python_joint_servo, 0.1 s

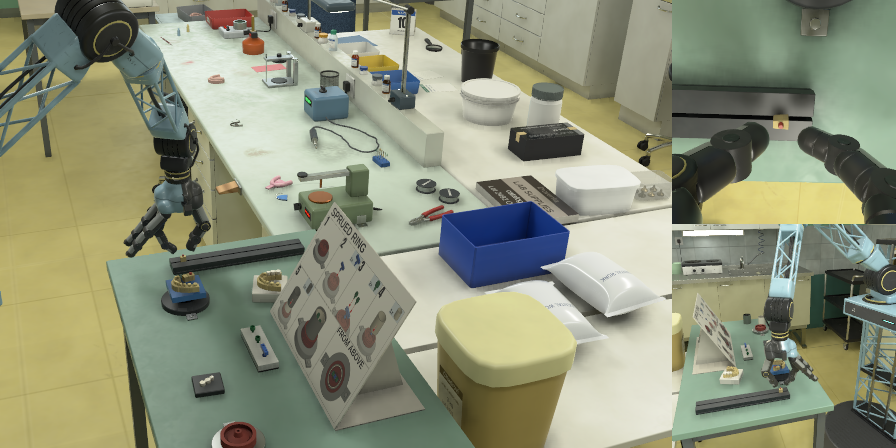R joints 20 45 36 112 -43 37 -119, 660 80 921, -1 0 -100, -95 31 1, 21, tips 0 -24 176, 30 125 157, 0 21 178, -30 122 160. Torso joints 581. Camera -193 -1585 1974, 55 69 -47, 79 -61 3
arm.servo_j([0.351, 0.786, 0.620, 1.960, -0.750, 0.645, -2.069])
arm.gripper.move(0.021)
arm.move_thumb(0.000, -0.024, 0.176)
arm.move_index(0.030, 0.125, 0.157)
arm.move_middle(0.000, 0.021, 0.178)
arm.move_ring(-0.030, 0.122, 0.160)
torso.move(0.581)

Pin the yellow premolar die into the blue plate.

arm.servo_j([0.353, 0.796, 0.619, 1.954, -0.758, 0.645, -2.085])
arm.gripper.move(0.022)
arm.move_thumb(0.000, -0.025, 0.176)
arm.move_ring(-0.030, 0.126, 0.155)
